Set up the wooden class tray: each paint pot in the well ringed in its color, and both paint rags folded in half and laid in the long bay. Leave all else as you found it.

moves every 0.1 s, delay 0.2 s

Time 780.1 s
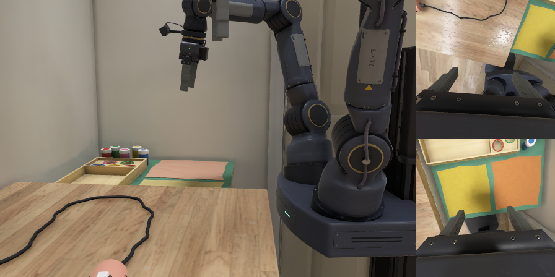C510 R484522565486599507518495598086e560464599 L506491459500600500494500600110e576464448

R470523545503512509493
R471522545503512509500
R470523546503513509494
R470523546504513509500
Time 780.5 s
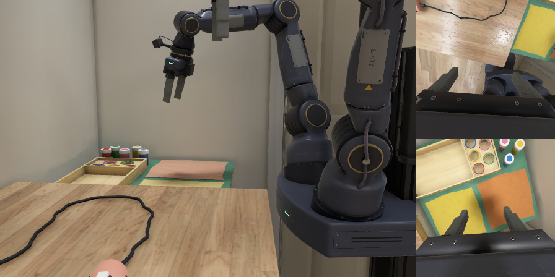C510 R471531583477596514536495593072e558465601 L506491459500600500494500600110e577464448

R470523546504512508493
R470523547503512508500
R470523545503512509494
R471527543503512509500
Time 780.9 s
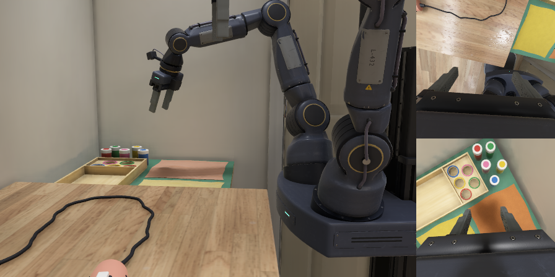C510 R458541602470592523552495585059e552467601 L506491459500600500494500600110e577464448

R474532539503511508500
R479541531502508506500
R484547523502506504500
R490544513
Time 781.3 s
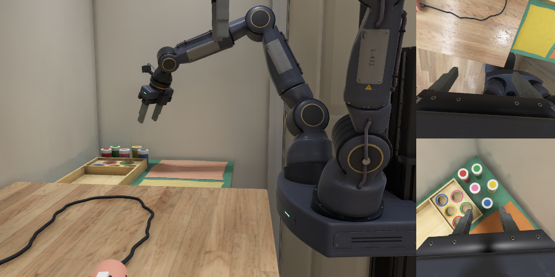C510 R446553619465588532566499575053e541471601 L506491459500600500494500600110e577464448

R495534505500501501497
R498519501500500501497
R500507500
R501500499500500500497
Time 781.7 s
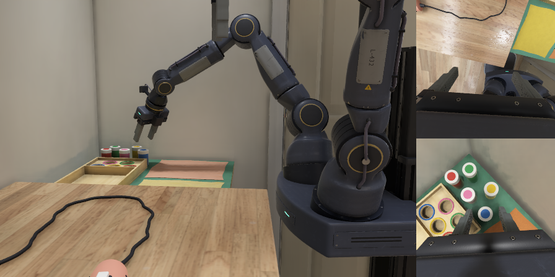C510 R442570624464587534569500573053e531477601 L506491459500600500494500600110e577464448

hold
hold
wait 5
R501505500
R500513500
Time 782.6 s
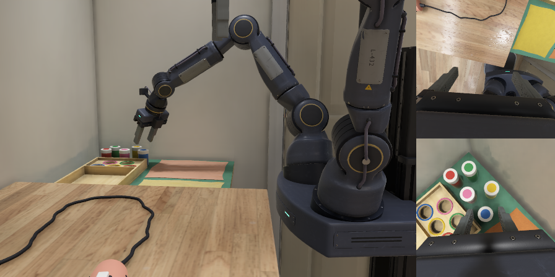C510 R442571624464587534569500573050e530478600 L506491459500600500494500600110e577464448

R500518500
R500519500
R500517500
R500516500
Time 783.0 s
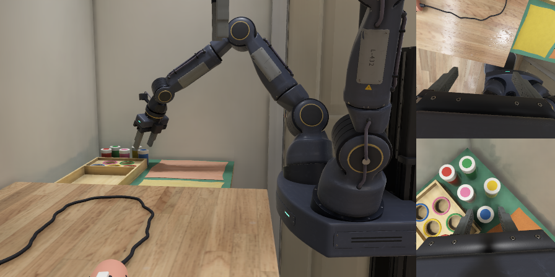C510 R442576624464587534569500573050e527479600 L506491459500600500494500600110e577464448

R500510500
hold
hold
R501498500500500501481
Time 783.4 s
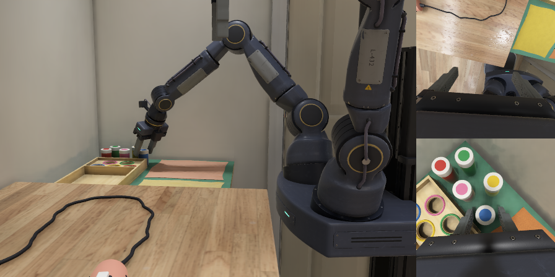C510 R441582624464587534569500573050e524482599 L506491459500600500494500600110e577464448

hold
R501499500
hold
hold
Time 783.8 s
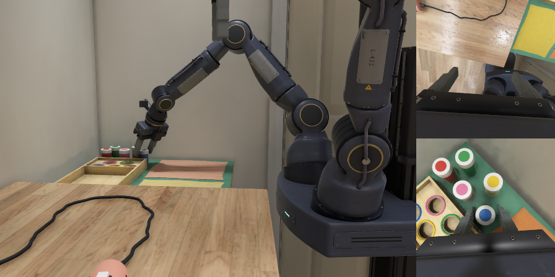C510 R441581624463586534569500573050e524481599 L506491459500600500494500600110e577464448

hold
R501497500
R501487500
R500474498500500500493
